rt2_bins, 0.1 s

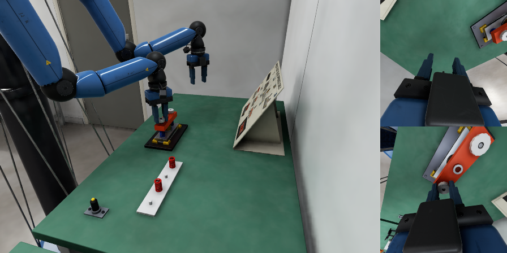R 370 72 111, 0 0 -100, 84 55 0, 28. L 511 331 191, 0 0 -100, -86 -51 0, 50. Base. Camera 556 -762 512, -7 88 -46, 100 7 -3

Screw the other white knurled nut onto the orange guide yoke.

0 128 128 128 128 128 88 255 128 128 128 128 128 128 119 128 128 128
